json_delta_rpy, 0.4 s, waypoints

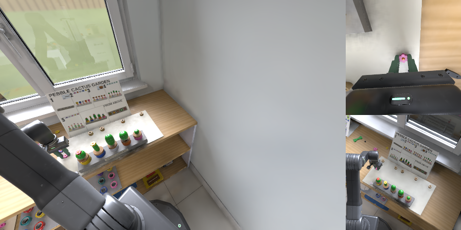R 607 -15 23, 0 0 -100, 38 93 0, 21. Base. Camera -119 -67 702, 43 -59 -69, -81 -59 0

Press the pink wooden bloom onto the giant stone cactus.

{"arm": {"position": {"x": -11.4, "y": -9.6, "z": 35.3}, "rotation": {"roll": 0.3, "pitch": -0.3, "yaw": 2.0}, "grip": 0.10}}
